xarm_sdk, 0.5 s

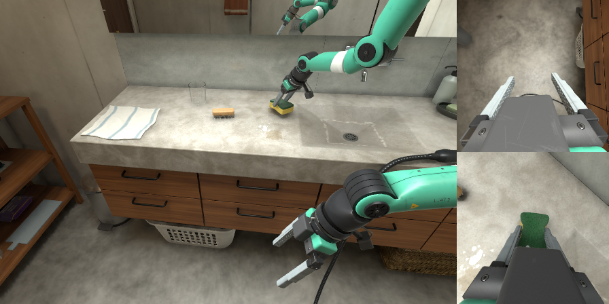R 254 -538 948, 28 -41 -87, -83 -56 0, 48. L 330 200 956, 48 0 -88, 0 -100 0, 80. Base. Camera 414 494 1482, 6 -78 -62, -100 -5 -2
right.set_servo_cartesian([253.8, -538.2, 948.1, -179.8, -30.1, -56.2])
right.set_gripper_position(505)
left.set_servo_cartesian([329.7, 199.5, 956.2, -180.0, -28.6, 0.0])
left.set_gripper_position(850)
base.move(0.0, 0.0, 0.0)

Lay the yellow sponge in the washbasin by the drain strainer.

right.set_servo_cartesian([117.6, -488.9, 956.1, -180.3, -30.2, -80.8])
right.set_gripper_position(494)
left.set_servo_cartesian([329.5, 199.6, 956.1, -180.0, -28.6, 0.0])
base.move(0.1, 0.1, 0.0)
